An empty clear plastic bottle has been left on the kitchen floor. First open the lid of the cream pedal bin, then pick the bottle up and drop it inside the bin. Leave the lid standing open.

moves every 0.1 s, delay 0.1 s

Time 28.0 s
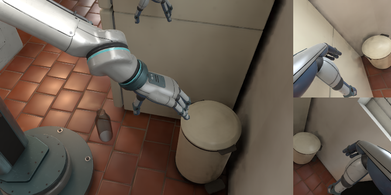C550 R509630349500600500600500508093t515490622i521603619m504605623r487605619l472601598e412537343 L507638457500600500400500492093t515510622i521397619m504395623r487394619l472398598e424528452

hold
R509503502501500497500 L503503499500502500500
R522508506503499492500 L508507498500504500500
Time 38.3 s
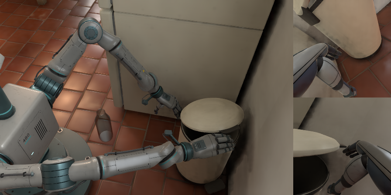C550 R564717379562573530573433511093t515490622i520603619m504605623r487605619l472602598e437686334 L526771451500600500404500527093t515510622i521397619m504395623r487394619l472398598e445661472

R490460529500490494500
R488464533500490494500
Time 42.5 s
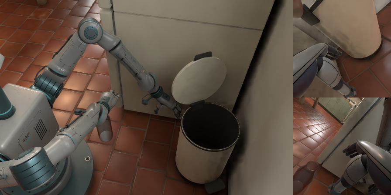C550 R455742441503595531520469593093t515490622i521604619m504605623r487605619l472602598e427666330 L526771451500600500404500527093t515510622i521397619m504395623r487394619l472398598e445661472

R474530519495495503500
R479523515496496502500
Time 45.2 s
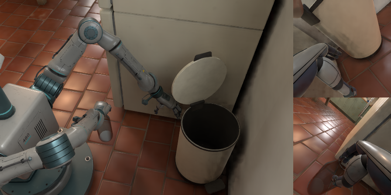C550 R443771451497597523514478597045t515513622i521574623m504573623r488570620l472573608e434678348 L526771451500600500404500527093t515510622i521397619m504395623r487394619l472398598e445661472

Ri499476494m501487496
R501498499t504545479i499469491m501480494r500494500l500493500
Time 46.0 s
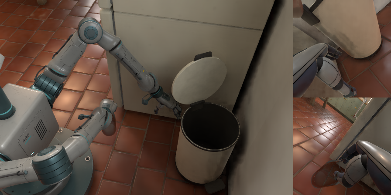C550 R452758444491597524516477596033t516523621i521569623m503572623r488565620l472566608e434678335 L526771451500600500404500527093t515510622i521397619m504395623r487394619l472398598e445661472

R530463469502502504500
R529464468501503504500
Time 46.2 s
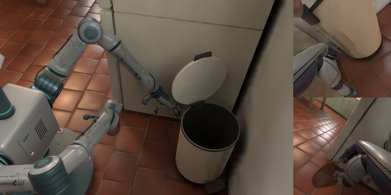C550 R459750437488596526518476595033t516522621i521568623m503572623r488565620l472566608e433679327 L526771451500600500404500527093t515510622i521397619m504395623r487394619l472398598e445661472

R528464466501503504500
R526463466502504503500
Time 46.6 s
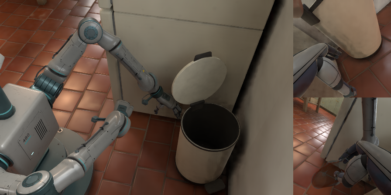C550 R471734423484594529524475594033t515523621i521568623m503572623r488565620l472566608e429677315 L526771451500600500404500527093t515510622i521397619m504395623r487394619l472398598e445661472

R522461470502506501500
R521459470502506500500
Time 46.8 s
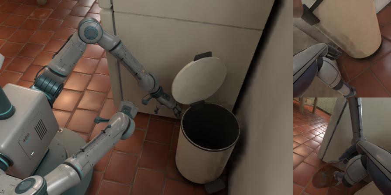C550 R476725416484594531528474593032t516522621i521568623m503571623r487563619l472566608e427676312 L526771451500600500404500527093t515510622i521397619m504395623r487394619l472398598e445661472

R520457472502506499500
R521456474502506497500
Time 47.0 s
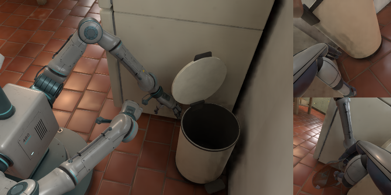C550 R481716409486593533532473591032t516522621i521568623m503571623r487563619l472566608e424673308 L526771451500600500404500527093t515510622i521397619m504395623r487394619l472398598e445661472

R523455477502507496500
R525456479502508496500
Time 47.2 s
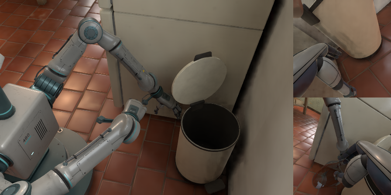C550 R485707404489593535535471589032t516522621i521568623m503571623r487563619l472566608e421671307 L526771451500600500404500527093t515510622i521397619m504395623r487394619l472398598e445661472

R527457482502508494500
R530458483502509493500
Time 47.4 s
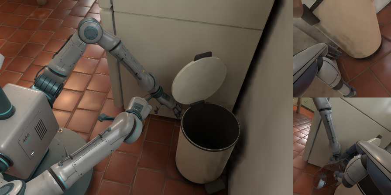C550 R491698399494593537540468586032t516522621i521568623m503571623r487563619l472566608e419668307 L526771451500600500404500527093t515510622i521397619m504395623r487394619l472398598e445661472

R535461487501510492500t503540482m502481493
R540464490501511491500
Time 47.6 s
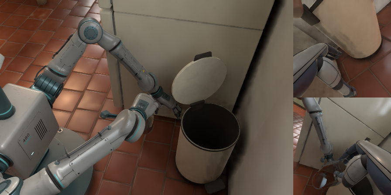C550 R497688395501592538543465583032t516522621i521568623m503571623r487563619l472566608e419666308 L526771451500600500404500527093t515510622i521397619m504395623r487394619l472398598e445661472

R544472495501511490500
R548480498500511489500
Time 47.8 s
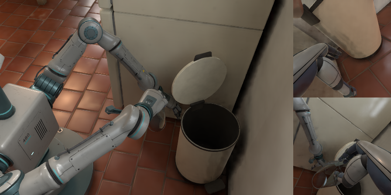C550 R506680393510592539548462579032t515522621i521567623m504571623r487563619l472566608e420665312 L526771451500600500404500527093t515510622i521397619m504395623r487394619l472398598e445661472

R549494504499511489500t502539483i499477493r501497499
R549506509499512489500
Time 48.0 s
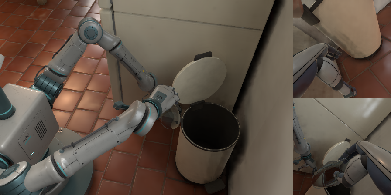C550 R517676392520591537551458575032t515522621i521567623m504571623r487563619l472566608e423665319 L526771451500600500404500527093t515510622i521397619m504395623r487394619l472398598e445661472

R547519513499511490500
R541529514498510492500
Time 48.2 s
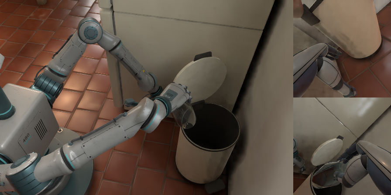C550 R528676394529589535554455571032t515522621i522567623m504571623r487563619l472566608e427667326 L526771451500600500404500527093t515510622i521397619m504395623r487394619l472398598e445661472

R535540516497508494500t503538484i498478493m501482493r500496499
R528546517497507495500
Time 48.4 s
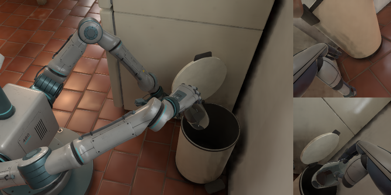C550 R537682397536588531556453568032t514522621i522567623m504571623r488563619l472566608e430671332 L526771451500600500404500527093t515510622i521397619m504395623r487394619l472398598e445661472

R522551517497506497500
R517552515497505498500
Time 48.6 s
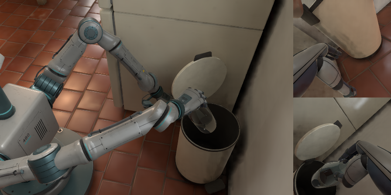C550 R543691400541587527558452566033t514522621i520567623m504571623r487563619l472566608e433676338 L526771451500600500404500527093t515510622i521397619m504395623r487394619l472398598e445661472

R513551512498504500500r501498499
R509545507498503501500
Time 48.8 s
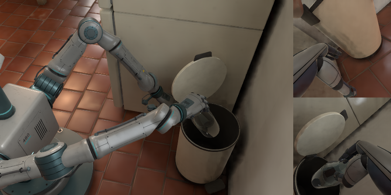C550 R547702403542587524560453565033t514522621i520567623m504571623r487563619l472566608e435680341 L526771451500600500404500527093t515510622i521397619m504395623r487394619l472398598e445661472

R505538504498502501500
R502530503498502501500i500478493r501495499
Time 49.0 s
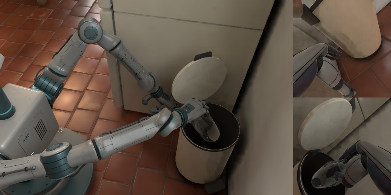C550 R549712405542588522562455564033t514522621i520567623m504571623r487563619l472566608e436685344 L526771451500600500404500527093t515510622i521397619m504395623r487394619l472398598e445661472

R500516501
hold
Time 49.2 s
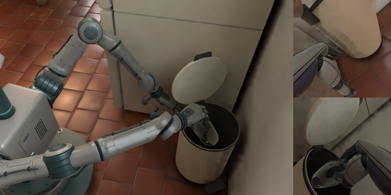C550 R549719405541589520563456564033t514522621i521567623m504571623r487563619l472566608e437687344 L526771451500600500404500527093t515510622i521397619m504395623r487394619l472398598e445661472

Rr500498499
hold
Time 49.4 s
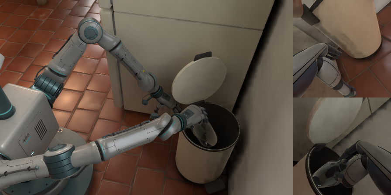C550 R549720405541589520563456564032t514521621i522567623m505571623r488563620l472566608e437687344 L526771451500600500404500527093t515510622i521397619m504395623r487394619l472398598e445661472

R500500500t503530490i499484495m500486495r500499500
Rt501511498i499494499m500495499r500499500
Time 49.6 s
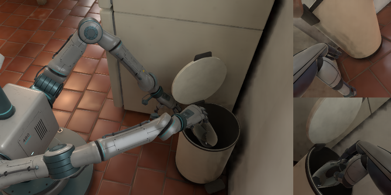C550 R549720405541589520563456564032t514522621i522567623m505571623r487563619l472566608e437687344 L526771451500600500404500527093t515510622i521397619m504395623r487394619l472398598e445661472

Rt500499500i500501500m500501500r500501500l500501500
Rt500497499i500503500m500503500r500503500l500504500
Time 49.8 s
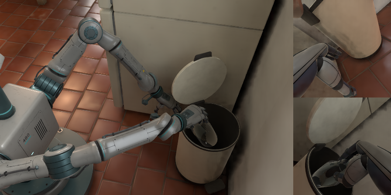C550 R549720405541589520563456564034t514521622i522567623m504571623r487563620l472566608e437687344 L526771451500600500404500527093t515510622i521397619m504395623r487394619l472398598e445661472

Rt500496499i500505500m500505500r500505500l500506500
Rt500486500i500518500m500516499r500524499l499518498
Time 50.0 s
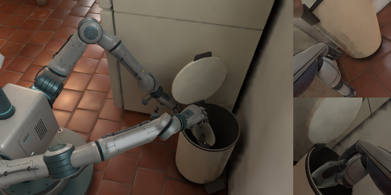C550 R549720405541589520563456564038t514518621i522569623m504573623r487565620l472567608e437687344 L526771451500600500404500527093t515510622i521397619m504395623r487394619l472398598e445661472

Rt500477500i500527498m500524499r501528501l500524495
Rt500483501m500519500r501522500l500519495
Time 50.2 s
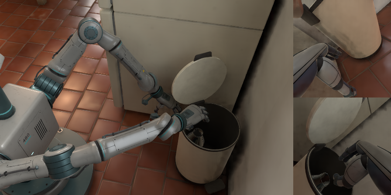C550 R549720405541589520563456564049t514514621i522575623m504579623r487573620l472574608e437687344 L526771451500600500404500527093t515510622i521397619m504395623r487394619l472398598e445661472

Rt501492500r500513499l501510496
Rm500502500l500506497
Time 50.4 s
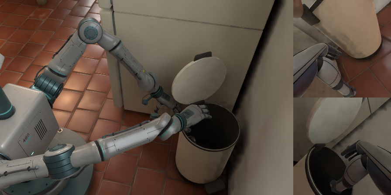C550 R549720405541589520563456564081t514498622i522594622m504595623r488592620l472591604e437687344 L526771451500600500404500527093t515510622i521397619m504395623r487394619l472398598e445661472

hold
hold
